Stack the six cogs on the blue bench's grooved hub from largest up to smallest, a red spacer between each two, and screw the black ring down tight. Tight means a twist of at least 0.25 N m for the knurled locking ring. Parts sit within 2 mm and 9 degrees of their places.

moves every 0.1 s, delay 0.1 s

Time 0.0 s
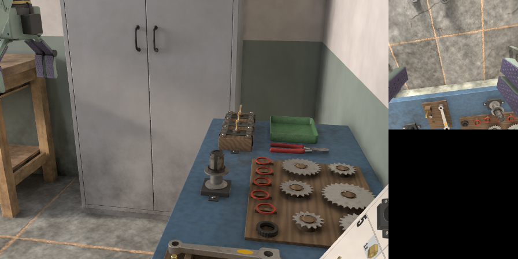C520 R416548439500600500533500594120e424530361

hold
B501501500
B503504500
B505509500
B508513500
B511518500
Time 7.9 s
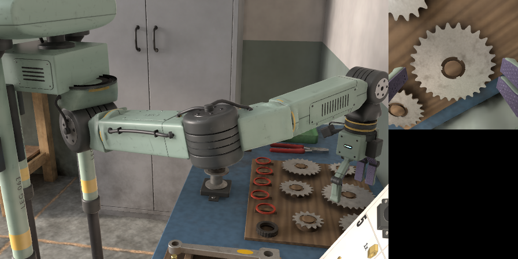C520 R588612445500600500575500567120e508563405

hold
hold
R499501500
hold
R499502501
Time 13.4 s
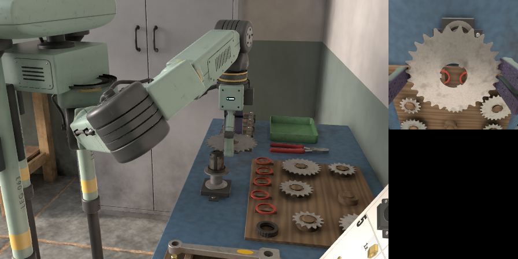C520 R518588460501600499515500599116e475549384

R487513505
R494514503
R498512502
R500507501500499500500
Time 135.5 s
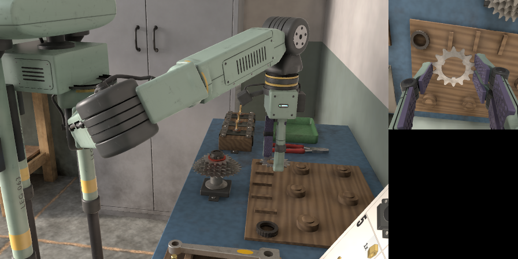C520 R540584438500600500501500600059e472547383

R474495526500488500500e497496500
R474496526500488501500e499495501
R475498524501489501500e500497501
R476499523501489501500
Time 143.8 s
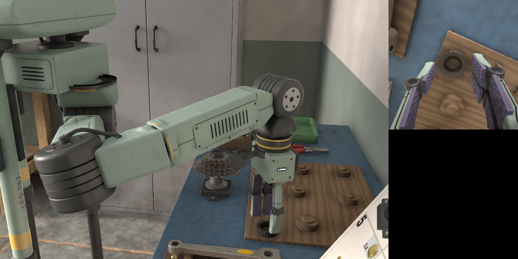C520 R536609416500600500478500597052e458565375

hold
hold
R500502500
R500504500
R500505499
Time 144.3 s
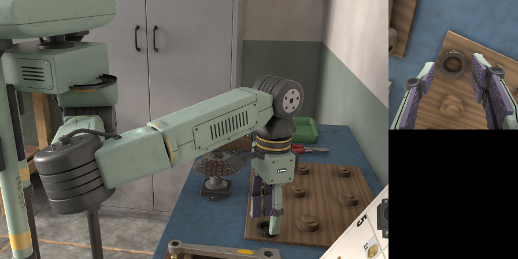C520 R536609416500600500477500597052e458565375

R500506499
R500506500
R500504500
R500502500
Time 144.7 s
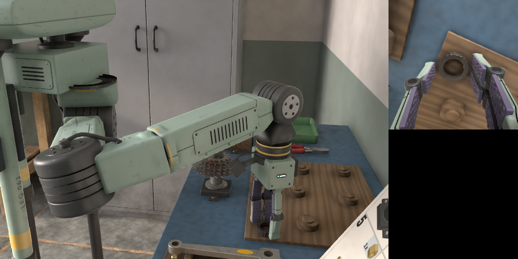C520 R536612416500600500477500597052e457566375

hold
hold
R500500500500500500480
hold
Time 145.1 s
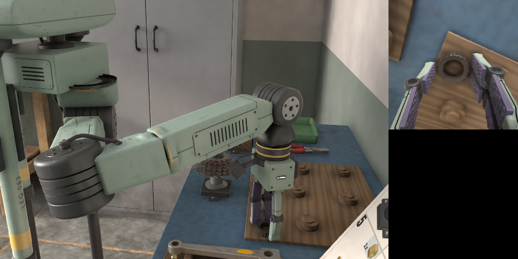C520 R536612416500600500477500597051e457567374

hold
hold
hold
hold
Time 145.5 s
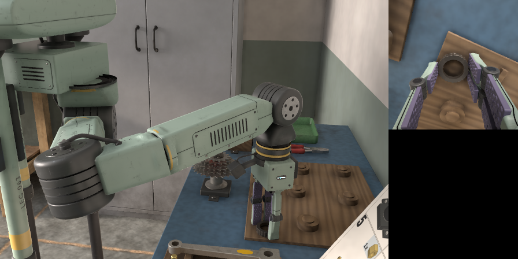C520 R536612416500600500477500597043e457567374

hold
hold
hold
hold
R500495500
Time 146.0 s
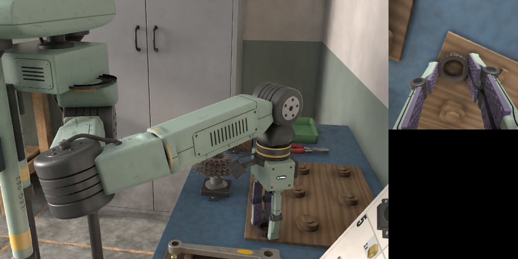C520 R536612416500600500477500597042e457567374

R500490500
R500485500
R501482499
R501478499
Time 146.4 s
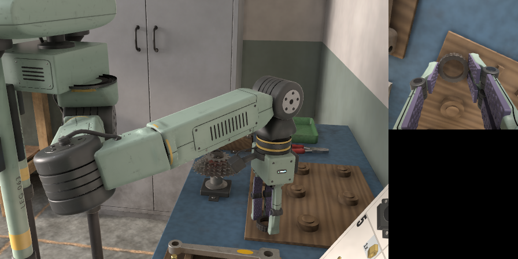C520 R536608416500600500477500597042e457565375

R500474500
R499471502
R498469505
R496472510500497500500
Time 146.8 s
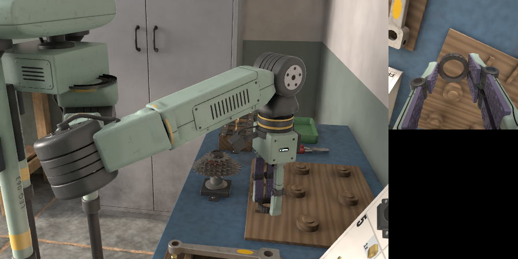C520 R536595416500600500477500597042e459557376

R493475516500494501500
R489481524500492501500e504485505
R487485530500489500500
R484490533500486500500
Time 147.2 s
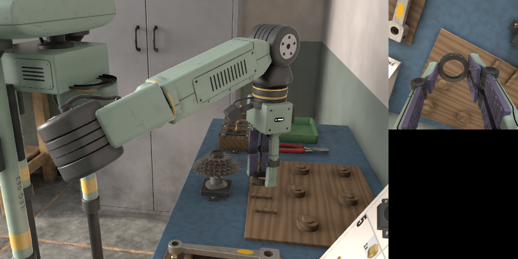C520 R532585425500600500468500595042e460551378

R483494533500486500500
R484496532501487500500
R485496532501487501500
R485497531500487501500
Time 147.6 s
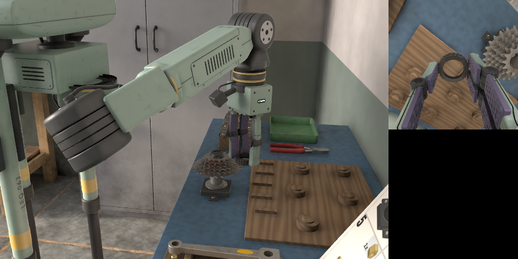C520 R525582439501600500449500586042e464550380

R484498531500487500500
R485499530501488500500
R486499529501489501500e513494507
R488500526501490501500e512493507
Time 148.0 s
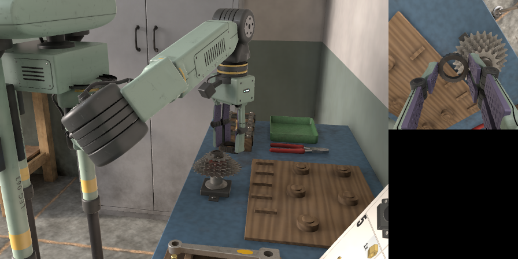C520 R519582451501600500435501576042e469549382

R489501523501491500500
R491506518500492500500
R495511512500495500500
R498512507
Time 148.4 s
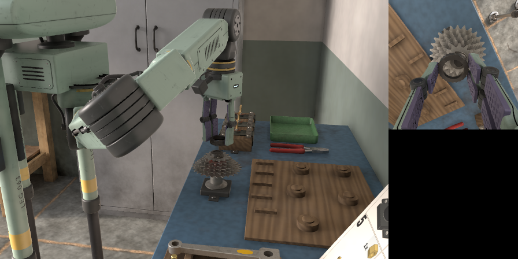C520 R514584462500600499424501565042e475547385

R499510502501499500500
R499508500
R500506499
R501504500
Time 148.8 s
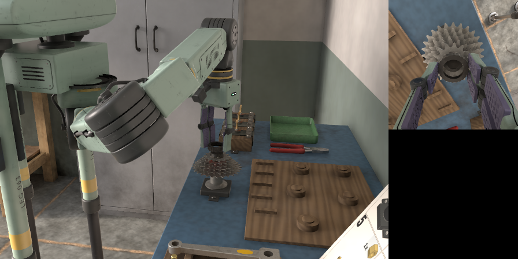C520 R513588463500600500423500564042e475549384

R500503500
R500502500
R500502500
hold
